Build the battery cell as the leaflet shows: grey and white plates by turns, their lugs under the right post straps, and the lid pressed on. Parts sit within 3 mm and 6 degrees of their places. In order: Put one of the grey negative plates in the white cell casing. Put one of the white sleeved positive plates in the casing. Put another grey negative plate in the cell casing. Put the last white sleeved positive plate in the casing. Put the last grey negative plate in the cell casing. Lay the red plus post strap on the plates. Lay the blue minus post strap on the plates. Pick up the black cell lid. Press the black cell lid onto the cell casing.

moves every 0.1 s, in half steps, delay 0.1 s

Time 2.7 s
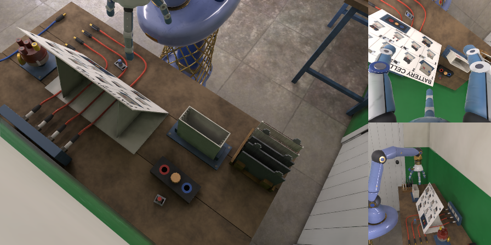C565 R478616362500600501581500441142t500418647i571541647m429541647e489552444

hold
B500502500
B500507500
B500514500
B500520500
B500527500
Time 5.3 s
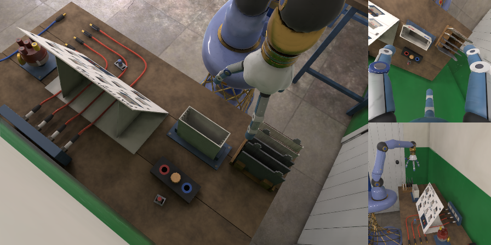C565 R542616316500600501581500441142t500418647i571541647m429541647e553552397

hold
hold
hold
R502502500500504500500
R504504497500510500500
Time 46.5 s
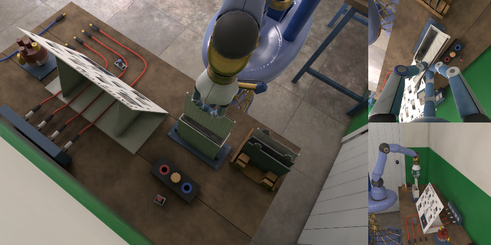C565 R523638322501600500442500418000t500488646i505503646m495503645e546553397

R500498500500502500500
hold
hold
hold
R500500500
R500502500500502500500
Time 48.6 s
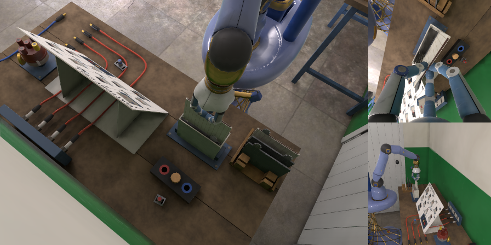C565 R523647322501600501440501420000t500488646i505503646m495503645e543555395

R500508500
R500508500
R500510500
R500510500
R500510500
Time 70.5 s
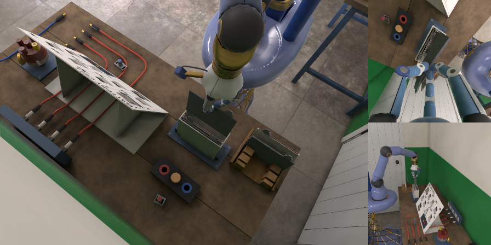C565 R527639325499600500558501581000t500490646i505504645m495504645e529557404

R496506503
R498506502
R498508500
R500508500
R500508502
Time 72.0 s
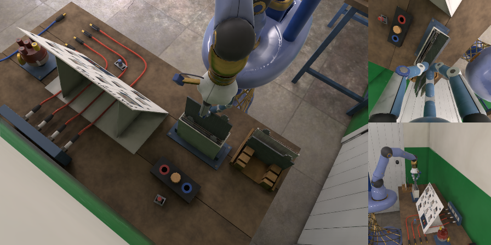C565 R527647325499600497558503581000t500490646i505504645m495504645e528557404

R500510500
R500510500
R500510500
R500508500
R500510500
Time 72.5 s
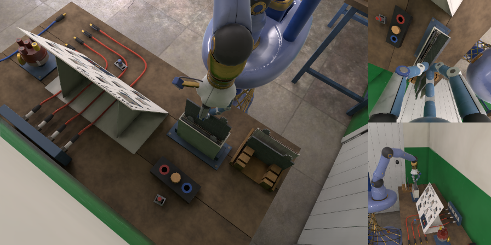C565 R527650325499600497558503581000t500490646i505504645m495504645e526558403

R500510502
R500510502
R500508500
R500508500
R500510500
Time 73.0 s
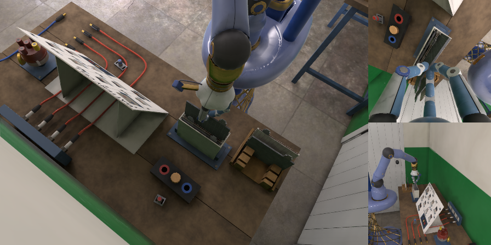C565 R527654325499600497558503581000t500490646i505504645m495504645e525559402

R500510502
R500510500
R500508500
R500508500
R502508500
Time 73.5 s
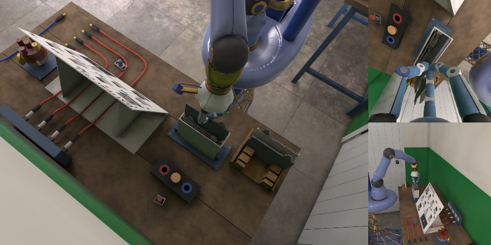C565 R527657325499600497558503581000t500490646i505504645m495504645e524560401

R502510500
R500510500
R500508500
R500508500
R500510500
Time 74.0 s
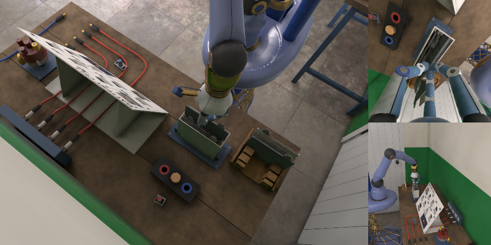C565 R527660325499600497558503581000t500490646i505504645m495504645e523561400

R500510500
R500508500
R500508500
R500510502
R500510502
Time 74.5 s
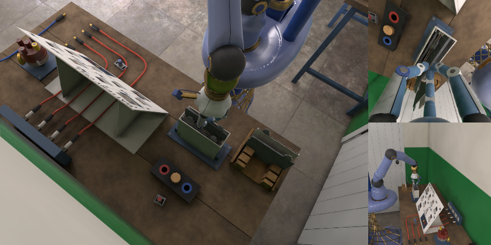C565 R527663325499600497558503581000t500490646i505504645m495504645e522562398

R500510500
R500510500
R500510500
R500506500
R500502500
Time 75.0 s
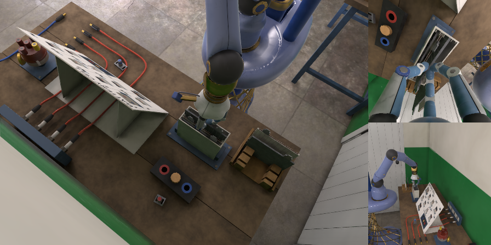C565 R527666325499600497558503581000t500490646i505504645m495504645e521563397

hold
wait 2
R500500500t500520488i478486482m521487483
Rt500512492i487491489m513492490
Rt500500498i502500498m498500499
Rt500493500i510505501m490504502
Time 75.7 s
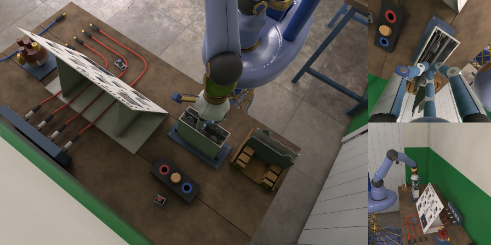C565 R527667325499600497558503581000t500490646i505504645m495504645e520563397

Rt500492500m490505502
Rt500493501i508504502m492504502
Rt500497501
hold
Rt500501500
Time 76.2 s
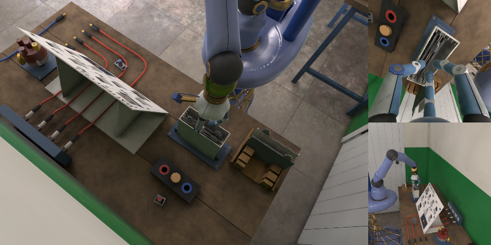C565 R527667325499600497558503581020t500481647i515509647m485509646e521563397

hold
hold
hold
R500496500
R500488500
R500480502
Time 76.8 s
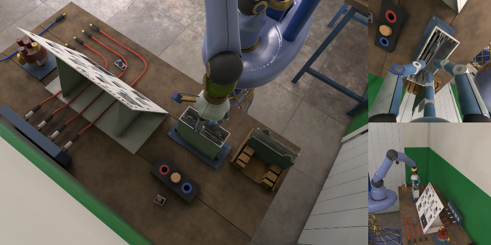C565 R527667325499600497558503581020t500482647i515509647m484509647e521563397

R500474502
R500472500
R500482500
hold
hold
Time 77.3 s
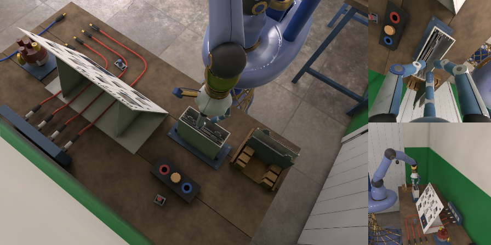C565 R527661325498600497558503581020t500482647i515509647m484509647e523561399

R509496496502500500500
R519492494504500499500
R535490491504500499500
R547492489504500499500
R557494489
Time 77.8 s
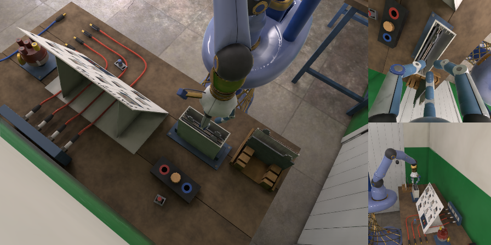C565 R531660324499600499558501581020t500482647i516509647m484509647e524561397

R565498489
R569500491
R571500490
R573500490
R573500490
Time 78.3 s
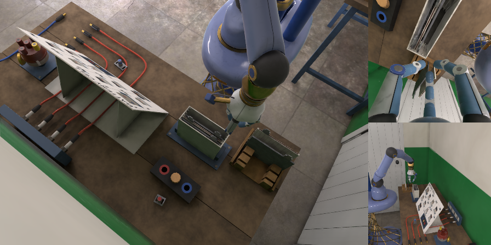C565 R548659321499600500558500581020t500482647i516509647m484509647e529560392

R571498490
R571496490
R573498490
R571500488
R569506489
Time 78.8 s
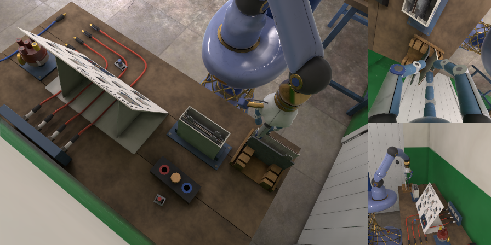C565 R568659319499600501559500581020t500482647i516509647m484509647e535561384

R566514491
R554524494
R538532495
R518532497
R506526499
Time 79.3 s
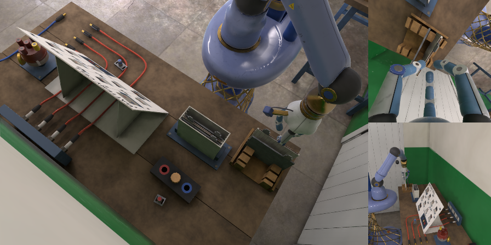C565 R583664316499600501558500581020t500482647i516509647m484509647e540564375

hold
R500504502
hold
hold
hold
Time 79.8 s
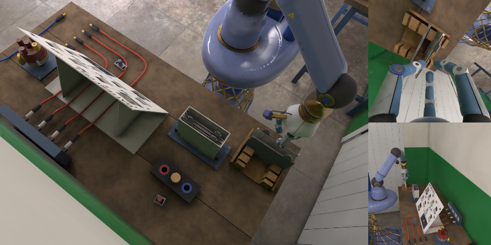C565 R584667316499600500558500581020t500482647i516509647m484509647e540565373

R500502498
R498506498
R498510498
R498512498
R500512498
R500512500
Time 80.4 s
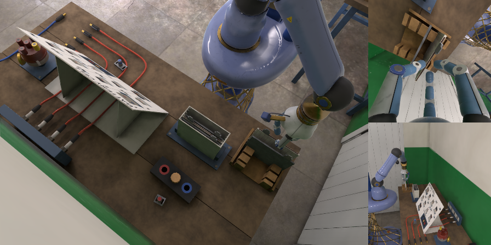C565 R583670316499600500558500581020t500482647i516509647m484509647e540566371

R500512502
R500512502
R500510500
R500510498
R500510498
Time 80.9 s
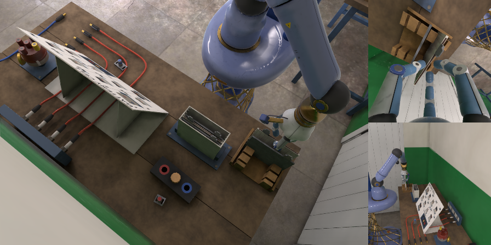C565 R584673316499600500558500581020t500482647i516509647m484509647e540567370

R500510500
R502508500
hold
R500500500
hold
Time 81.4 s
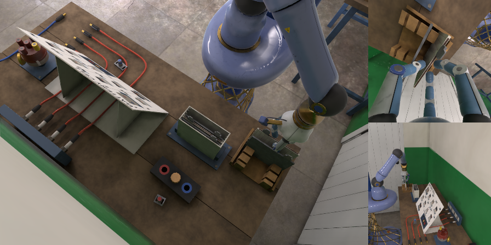C565 R584675315499600500558500581020t500482647i516509647m484509647e540568368

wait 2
Rt500505500i496497500m504498500
hold
Rt500505500i495497500m504497500
Rt500505500i495497500m504497500
Rt500505500i495497500m504497500
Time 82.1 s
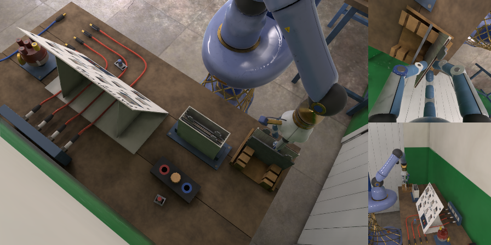C565 R584675315499600500558500581012t500486647i512507647m488507647e540568369

Rt500500499i495497500m505497500
Ri494496499m501500499
Rt500506497i494496496m505497497
Rt500516493i485491489m514491490
Rt500523488i478487481m523487483
